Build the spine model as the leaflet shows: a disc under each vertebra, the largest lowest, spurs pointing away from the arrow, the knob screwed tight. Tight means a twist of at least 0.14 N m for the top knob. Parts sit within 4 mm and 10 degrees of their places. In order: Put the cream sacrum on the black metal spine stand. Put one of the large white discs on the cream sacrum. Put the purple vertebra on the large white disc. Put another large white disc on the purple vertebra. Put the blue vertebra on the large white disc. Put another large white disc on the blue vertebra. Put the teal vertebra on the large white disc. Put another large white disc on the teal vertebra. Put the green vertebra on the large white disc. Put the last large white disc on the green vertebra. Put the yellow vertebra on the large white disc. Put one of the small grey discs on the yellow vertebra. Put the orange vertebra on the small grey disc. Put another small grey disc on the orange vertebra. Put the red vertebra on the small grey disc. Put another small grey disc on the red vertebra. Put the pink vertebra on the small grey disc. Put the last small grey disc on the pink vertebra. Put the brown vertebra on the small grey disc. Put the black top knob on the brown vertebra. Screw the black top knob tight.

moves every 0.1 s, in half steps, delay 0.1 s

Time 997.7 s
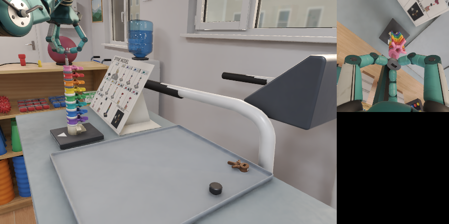C518 R419513443500600500574500433027t500478636i519511636m481511636e418488375

Ri499498499m501498499
R500504500i499498499m501498499
R500504500i499498499m501498499
R500506500i499498499m501498499
Ri499498499m501498499
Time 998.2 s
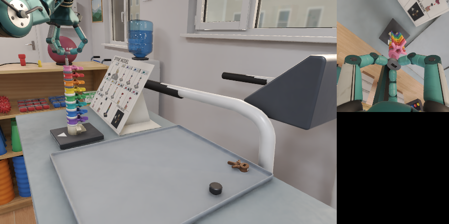C518 R419514443500600501574500433027t500478636i519511635m481511635e418488375

R502504499i499498500m501498500
R502506499i499498500m501498500
R500506500i499498499m501498499
R500506500i499498499m501498499
R500506500i499498499m501498499
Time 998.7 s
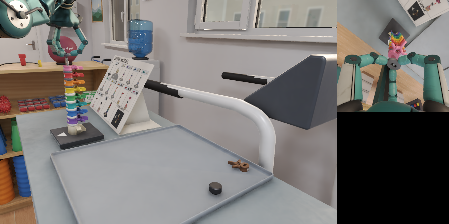C518 R419515443500600501574500433028t500478636i519511636m481511636e418489375

R500506500i499498499m501498499
R500506500i499498499m501498499
Ri499498499m501498499
Ri499498499m501498499
Ri499498499m501498499
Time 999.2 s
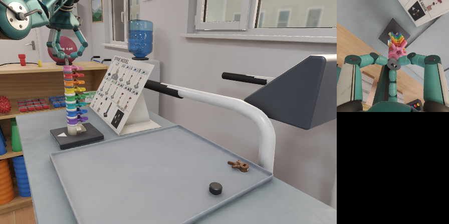C518 R419517443500600501574500433027t500478636i519511636m481511636e418489374

Ri499498499m501498499
Ri499498499m501498499
Ri499498499m501498499
Ri499498499m501498499
Ri499498499m501498499
Ri499498499m501498499
Ri499498499m501498499
R502502499i499498499m501498499
R502504499i499498499m501498499
R499506498i499498499m501498499
R499506498i499498499m501498499
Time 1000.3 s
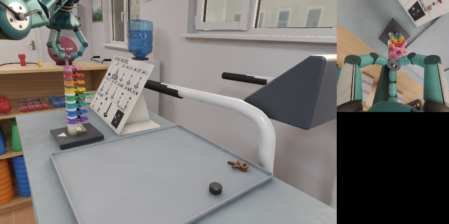C518 R419517443500600501574500433027t500478636i519511636m481511635e418489374

R500500500i499498499m500498500
Ri499498499m500498500
Ri499498499m500498499
Ri499498499m501498499
Ri499498499m501498499
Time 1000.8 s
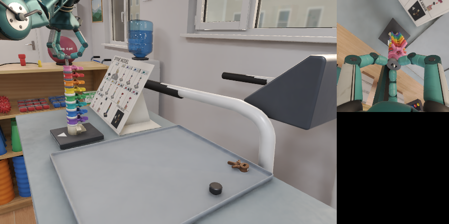C518 R419517443500600501574500433028t500478636i519511636m481511636e418490374

Ri499498499m501498499
Ri499498499m501498499
Ri499498499m501498499
R500500500500502500500i499498499m501498499
Ri499498499m501498499
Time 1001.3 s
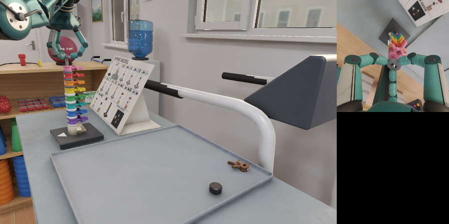C518 R419517443500600501574500433028t500478636i519511636m481511635e418490374

R502502499i499498499m501498500
Ri499498499m501498500
R502504499i499498499m501498500
R500504500i499498499m501498499
R500504500i499498499m501498499
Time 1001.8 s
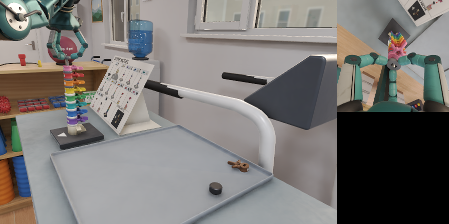C518 R420518443500600501574500432028t500478636i519511636m481511636e418490374

R500504500i499498499m501498499
R500506500i499498499m501498499
R500508500i499498499m501498499
R500508500i499498499m501498499
R500508500i499498499m501498499
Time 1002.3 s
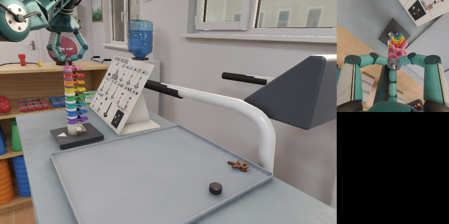C518 R419519443500600500574500432028t500478636i519511636m481511636e418490373

R500508500i499498499m501498499
Ri499498499m501498499
Ri499498499m501498499
Ri499498499m501498499
Ri499498499m501498499
Ri499498499m501498499
R502502499i500499500m500499500
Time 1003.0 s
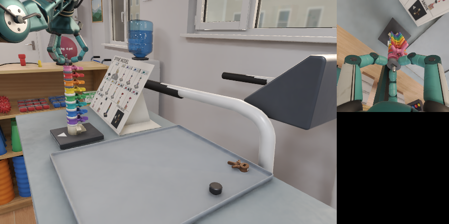C518 R419520443500600501574500432028t500478636i519511636m481511636e418491373

hold
R500502500t500499500i501501500m499501500
Rt500498500i502501500m498501500
R500498500t500497500i502501500m498501500
R500492500t500496500i503502500m497502500
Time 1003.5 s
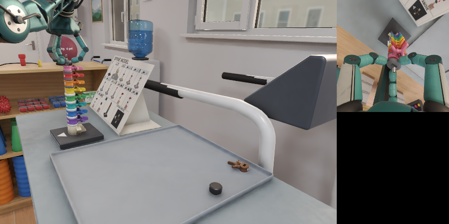C518 R419521443500600501574500432031t500476636i520512636m479512636e418491373

R500482500t500493500i506503500m494503500
R500476500
R500474500t500496501
R500476500m498501501
R500482500
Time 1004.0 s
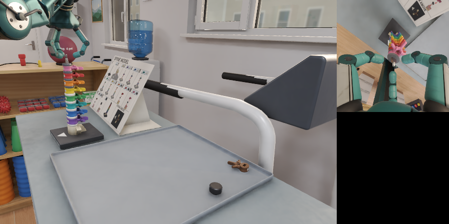C518 R420516443500600501574500432044t500469636i526515636m474515636e418489374

hold
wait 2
Rt500497502i503502503m498501502
Rt500487510i514508512m487507511
Rt500466517i530517518m470517517
Rt500454513i540523513m460523513
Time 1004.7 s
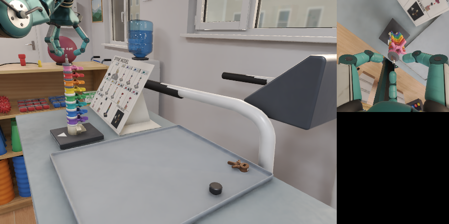C518 R419514443500600501574500432053t500465640i530517640m470517640e418488375

Rt500465506i529517506m470517506
Rt500478499i519511499m481511499
hold
hold
hold
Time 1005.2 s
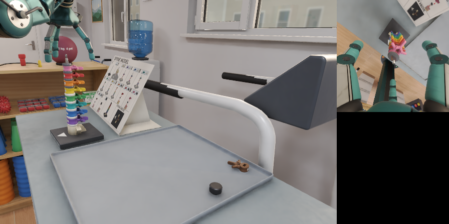C518 R419514443500600501574500432148t500417653i571541653m429541653e418488375

R511496500500502500500
R523488500500506500500
R544480498500512500500
R563474497500520500500
R582476490500528500500
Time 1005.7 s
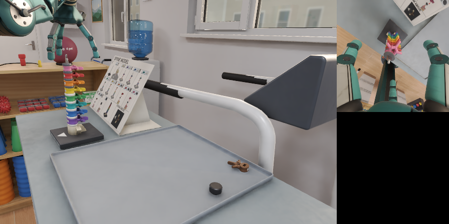C518 R424512443500600500571500429148t500416652i572542653m428542653e421487375

R586482484500532500500
R559488486500522500500
hold
hold
hold
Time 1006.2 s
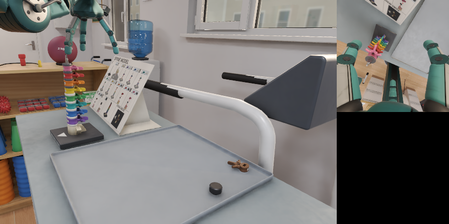C518 R440508440500600500555501417148t500416652i572542653m428542653e428485374

hold
hold
R541498484500516500500t500505500i496498500m504498500
R579498470502530499500
R597500463504536499500t500505500m504498500
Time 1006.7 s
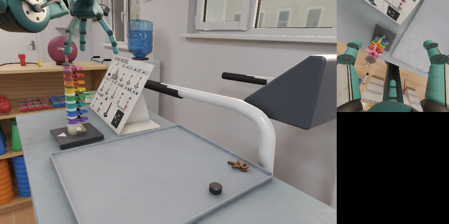C518 R442508440501600500552500415148t500417653i572541653m429541653e429486373

R598504465505534496500t500504500i497498500m504498500
R598508465505534496500i497498500m504498500
R598508465507532495500t500503500i497498500
R596508466507532495500t500503500i497498500m503498500
R594508466507532495500t500503500i497498500m503498500
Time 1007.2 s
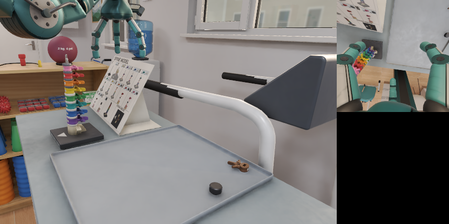C518 R468509430503600504523503403134t500424653i566538653m435537653e440488365

R595508464507532495500t500503500m503498500
R595508464507532495500t500503500i497498500m503498500
R596508466509532495500t500503500m503498500
R596508466509530495500t500503500i497498500m503498500
R596506466511530494500t500503500m503498500
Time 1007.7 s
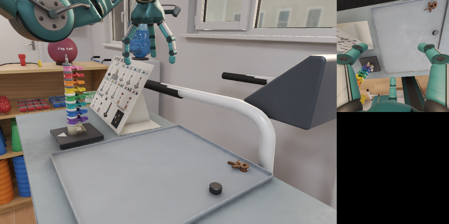C518 R494511421509599509494510401124t500429653i561535653m440535653e448489358

R596504466511530494500t500503500i497498500m503498500
R596504466513530495500t500503500m503498500
R595504464515528494500t500503500i497498500m504498500
R593504464514528492500t500503500i497498500
R593504464514528492500t500503500m504498500
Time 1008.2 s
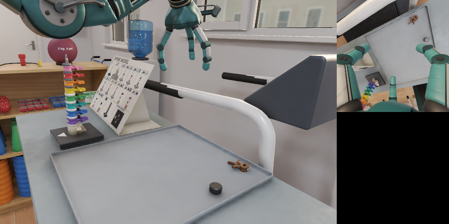C518 R520512412516597516468521407115t500433653i558533653m444532653e456487351

R593504464517528494500t500503500i497498500m504498500
R593504464518528495500t500503500i497498500m504498500
R596504466518528495500t500503500m504498500
R596504466518528495500t500503500i497498500m504498500
R587504469516524496500t500503500i497498500m504498500
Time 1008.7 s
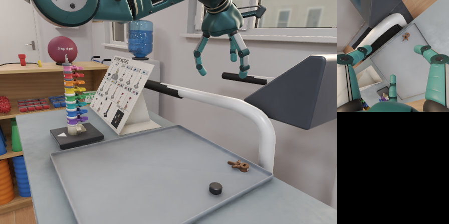C518 R545513403525594525447535422105t500438653i554531653m449529653e465482344

R574502474514520497500t500503500i497498500m504498500
R552502485512514498500t500503500i497498500m504498500
R532500490507510497500t500503500i496498500m504498500
R514500497t500503500m504498500
Rt500503500i496498500m504498500
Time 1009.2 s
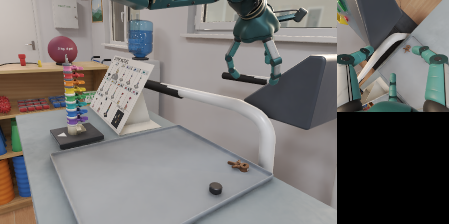C518 R562514397531590531436544437095t500442653i549529653m455526653e473472341

Rt500503500i496498500m504498500
Rt500504500i496498500m504497500
R500500500t500504500i496498500m504497500
R500502500t500505500i496498500m504497500
R500510500t500505500i496498500m505497500e500510500
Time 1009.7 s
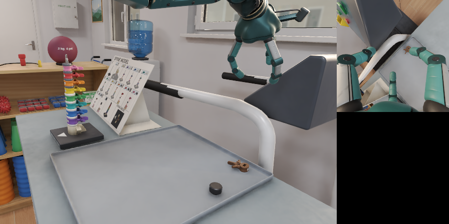C518 R563514397532590530436544437083t500448653i544526653m460523653e473472341

R500520500t500505500i496497500m505497500e500520500
R500530500t500505500i496497500m505497500e500532500
R500538500t500505500i495497500m505497500e500538500
R500546500t500505500i495497500m505497500e500540500
R500548500t500505500i495497500m505497500e500540500
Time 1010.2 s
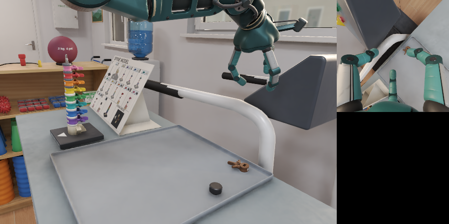C518 R563520397532590530436544437068t500455653i538522653m467519653e473478341

R500546500t500505500i495497500m505497500e500540500
R500544500t500506500i495497500m505497500e500540500
R500542500t500506500i495497500m505497500e500540500
R500538500t500506500i495497500m505497500e500540500
R500536500t500506500i495497500m505497500e500540500
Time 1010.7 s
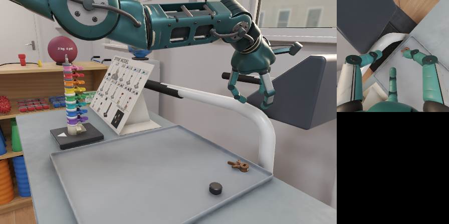C518 R563533397532590530436544437052t500463653i531518653m474515653e473488341

R500540500t500506500i495497500m505497500e500540500
R500542500t500506500i495497500m505497500e500540500
R500540500t500506500i495497500m505497500e500542500
R500540500t500506500i495497500m505497500e500542500
R500540500t500506500i495497500m505497500e500542500
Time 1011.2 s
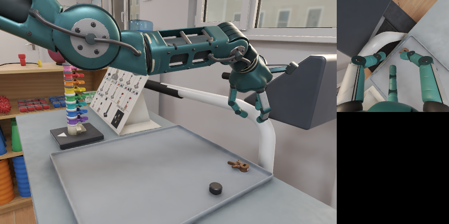C518 R563543397532590530436544437035t500473653i524514653m481511653e473499341

R500542500t500506500i495497500m505497500e500542500
R500542500t500506500i495497500m505497500e500542500
R500544500t500506500i495497500m505497500e500542500
R500542500t500506500i494497500e500542500
R500540500t500506499i494497499m503498499e500542500
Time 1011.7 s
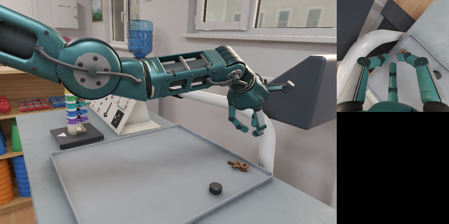C518 R563555397532590530436544437018t500482653i517510653m488507653e473510341

R500540500t500506499i494497499e500542500
R498542501t500501500i497498499m503498499e500542500
R498540501t500505498i493496496m508495496e500540500
R500538500t500510495i486492492m514492491e500538500
R500538500t500501500i500500501m499500500e500538500
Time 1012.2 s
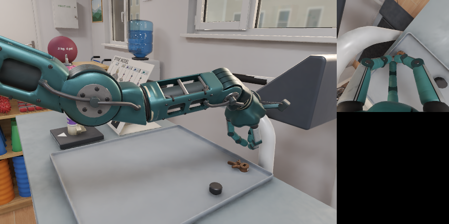C518 R563565397532590530436544437004t500488652i510506652m493504652e473521341

R500534500t500503498i495497497m504497497e500538500
R500524500t500508496i489494493m511494493e500538500
R500514500t500499500i499500500m499500500e500528500
R500506500t500503499i495497498m504497498
Rt500507497i490494495m510494494
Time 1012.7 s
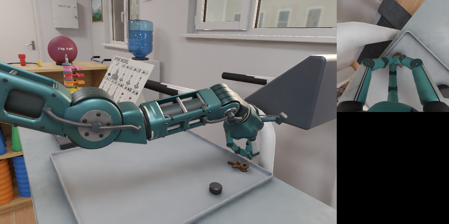C518 R563573397532590530436544437000t500491651i507504650m494503651e473531341

Rt500509495i488493492m512493492
Rt500498502i502501502m497502502
hold
hold
hold
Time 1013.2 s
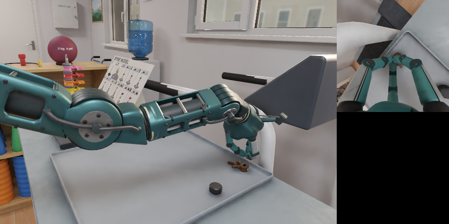C518 R563573397532590530436544437004t500489653i509505653m491505653e473530341

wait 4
R500506500
R500510500
R500512500
R500512500
R502512499
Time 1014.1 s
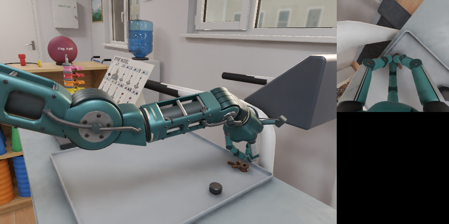C518 R563575397532590530436544437004t500489653i509505653m491505653e473531341

R502510499
R499512498
R499512498
R500512500
R503508501
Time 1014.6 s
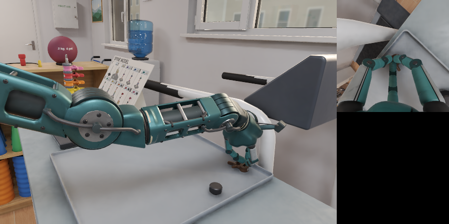C518 R563578397532590530436544437004t500489653i509505653m491505653e473530341

R500506500
hold
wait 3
R500502500
R500504500
hold
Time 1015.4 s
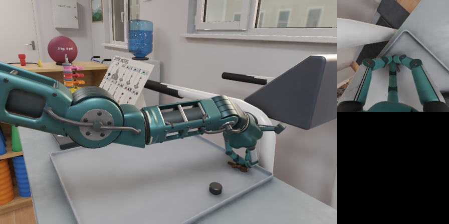C518 R563579397532590530436544437004t500489653i509505653m491505653e473530341

R500504500
hold
hold
Ri501501500
R500504500
Rm499501500
Ri502501501
hold
Rm498501501
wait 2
R498504501
R496504500499500503500i503502502m498501501
R490502497497500503500
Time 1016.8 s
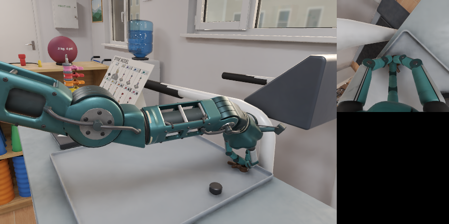C518 R563579397532590531436544437003t500489653i508505652m492505652e473529341

R486504497495500504500
R481504494496500506500m498501501
R476504494494500507500
R474504493492500507500
R474504493492498507500
